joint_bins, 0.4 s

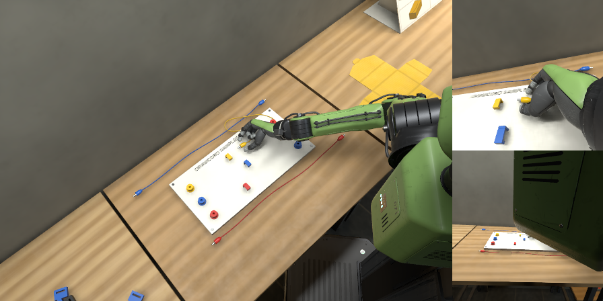R joints -22 40 109 -36 106, 461 -353 27, 60 40 -69, 55 -84 0, 17, tips 16 25 124, 15 70 126, 6 44 74, -10 40 66. Torso joints 717. Base. Camera 369 298 1104, 12 -49 -86, -99 -13 -6

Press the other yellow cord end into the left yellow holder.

128 128 127 128 128 29 128 132 128 128 124 128 128 128 128 128 128 128 128 128 128 128
